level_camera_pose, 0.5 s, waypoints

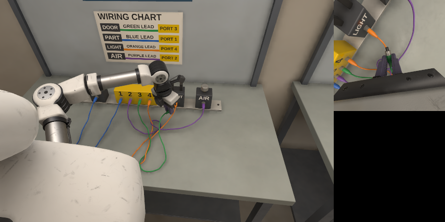R -12 664 690, 15 98 15, 71 0 -71, 13. Base. Camera 762, -2 70 72, 100 3 0
R497666423515598515571500429013 B500500500

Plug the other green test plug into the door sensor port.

R448666431510598519588500453000
